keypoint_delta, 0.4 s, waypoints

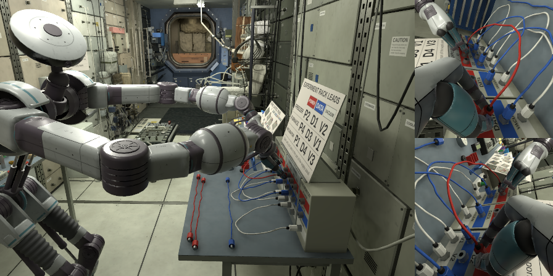R 287 486 1014, 64 77 -1, 2 0 100, 4, tips 23 41 153, 25 75 156, 9 56 78. L 298 486 1280, 63 77 -3, 5 0 100, 3, tips 23 -43 153, 25 -75 156, 9 -56 79. Base. Camera 653, 0 32 95, 100 1 0

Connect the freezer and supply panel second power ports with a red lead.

R500500500500500495500500504t500499500i499502500m500500500 L501500500499501504499501495t500502500i500499500m500500499 B500500500
